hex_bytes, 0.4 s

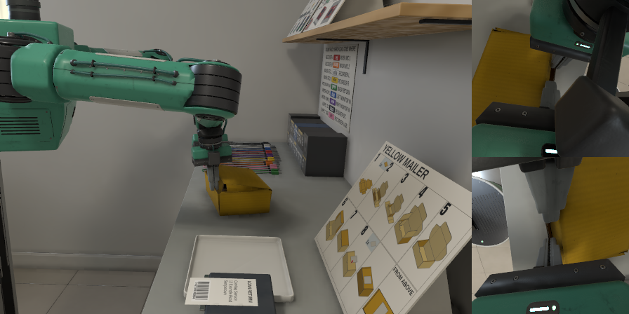R -53 384 1122, 9 100 2, 96 -9 25, 2. L -60 359 1186, 15 79 -60, -97 -1 -25, 0. Base. Camera 457, 1 25 97, 100 -3 0

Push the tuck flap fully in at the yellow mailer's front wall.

7FB80C7EB800800800FFF7D28D4769800800800FFF800800800
